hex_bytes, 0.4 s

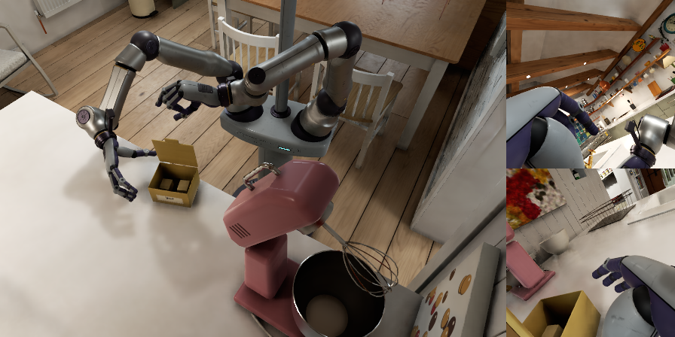R -326 837 664, 89 41 -18, -20 0 -98, 106, tips 16 -27 128, 30 129 129, 6 130 129, -19 130 125. L -239 675 762, -76 64 -13, 63 77 10, 23, tips 16 -19 137, 25 -82 139, 5 -36 99, -11 -31 88. Camera 902, 0 78 63, 100 0 0

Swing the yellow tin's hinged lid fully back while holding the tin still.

7F781B80684B7B67E6000800800800800800800800800800800800800800800800800800800C84800800800800800800800800800800800800
